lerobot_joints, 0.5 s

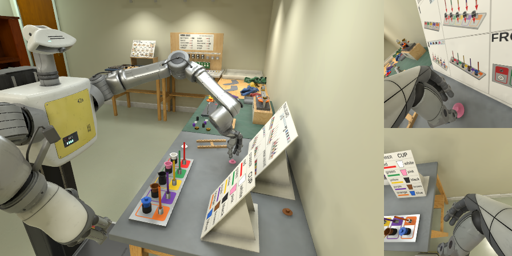R joints 111 111 -115 110 -56 59 -139, 460 -367 221, -26 65 -72, 84 -21 -50, 47, tips 13 19 135, 26 83 135, 7 83 136, -11 44 71. L joints 103 44 -120 72 -96 69 -69, 733 267 51, 0 0 -100, -49 -87 0, 26, tips 15 -29 135, 26 -71 136, 7 -72 135, -11 -43 71. Torso joints 635. Base. Camera 748 -661 579, -21 89 -40, 97 24 1
{"right_j1.pos": 110.6, "right_j2.pos": 110.9, "right_j3.pos": -115.0, "right_j4.pos": 110.0, "right_j5.pos": -55.9, "right_j6.pos": 59.3, "right_j7.pos": -138.6, "right_grip.pos": 46, "right_thumb_x.pos": 13.4, "right_thumb_y.pos": 19.1, "right_thumb_z.pos": 134.6, "right_index_x.pos": 25.7, "right_index_y.pos": 82.8, "right_index_z.pos": 135.4, "right_middle_x.pos": 6.9, "right_middle_y.pos": 82.8, "right_middle_z.pos": 135.7, "right_ring_x.pos": -10.7, "right_ring_y.pos": 43.7, "right_ring_z.pos": 70.8, "left_j1.pos": 103.1, "left_j2.pos": 44.1, "left_j3.pos": -119.6, "left_j4.pos": 72.0, "left_j5.pos": -95.7, "left_j6.pos": 69.5, "left_j7.pos": -69.4, "left_grip.pos": 25, "left_thumb_x.pos": 15.0, "left_thumb_y.pos": -29.4, "left_thumb_z.pos": 134.6, "left_index_x.pos": 25.6, "left_index_y.pos": -71.3, "left_index_z.pos": 135.8, "left_middle_x.pos": 6.8, "left_middle_y.pos": -71.9, "left_middle_z.pos": 135.1, "left_ring_x.pos": -10.7, "left_ring_y.pos": -43.3, "left_ring_z.pos": 71.2, "t1.pos": 635.2, "forward.pos": 0.0, "left.pos": 0.0, "turn_left.pos": 0.0}

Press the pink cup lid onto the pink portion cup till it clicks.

{"right_j1.pos": 110.7, "right_j2.pos": 110.9, "right_j3.pos": -115.0, "right_j4.pos": 110.0, "right_j5.pos": -55.9, "right_j6.pos": 59.3, "right_j7.pos": -138.6, "right_grip.pos": 46, "right_thumb_x.pos": 13.8, "right_thumb_y.pos": 18.9, "right_thumb_z.pos": 134.7, "right_index_x.pos": 25.7, "right_index_y.pos": 82.5, "right_index_z.pos": 135.4, "right_middle_x.pos": 6.9, "right_middle_y.pos": 82.4, "right_middle_z.pos": 135.7, "right_ring_x.pos": -10.7, "right_ring_y.pos": 43.7, "right_ring_z.pos": 70.9, "left_j1.pos": 100.9, "left_j2.pos": 42.7, "left_j3.pos": -119.8, "left_j4.pos": 71.1, "left_j5.pos": -96.2, "left_j6.pos": 68.7, "left_j7.pos": -68.0, "left_grip.pos": 20, "left_thumb_x.pos": 15.2, "left_thumb_y.pos": -32.0, "left_thumb_z.pos": 134.4, "left_index_x.pos": 25.6, "left_index_y.pos": -69.6, "left_index_z.pos": 135.3, "left_middle_x.pos": 6.8, "left_middle_y.pos": -70.3, "left_middle_z.pos": 135.1, "left_ring_x.pos": -10.7, "left_ring_y.pos": -43.4, "left_ring_z.pos": 70.8, "t1.pos": 635.3, "forward.pos": 0.0, "left.pos": 0.1, "turn_left.pos": 0.0}
